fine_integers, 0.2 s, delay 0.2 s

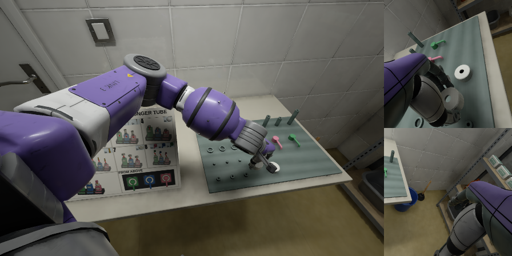R 438 -400 408, 0 0 -100, 100 0 0, 96, tips 15 -12 123, 21 106 124, 4 106 125, -13 107 122. L 509 37 78, 0 0 -100, -95 32 0, 36, tips 15 -21 124, 24 -72 125, 6 -72 125, -10 -43 56. Base. Head 37 46. Camera 133 48 558, 56 42 -71, 60 -80 0
43835,-40000,40817,-22213,-22210,-17,9600,1497,-1197,12309,2110,10566,12424,396,10619,12530,-1253,10669,12162,50899,3728,7799,18266,-25560,16,3599,1516,-2097,12422,2358,-7202,12524,624,-7189,12489,-1010,-4286,5629,0,0,0,6479,7968

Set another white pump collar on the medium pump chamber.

43858,-39960,40830,-22220,-22211,-9,9600,1493,-1193,12310,2113,10562,12425,394,10616,12531,-1256,10666,12164,50919,3759,7794,18264,-25557,20,2114,1601,-3501,12141,2287,-6459,12340,614,-6470,12294,-1005,-4203,5682,-6292,6248,-25,6473,7965
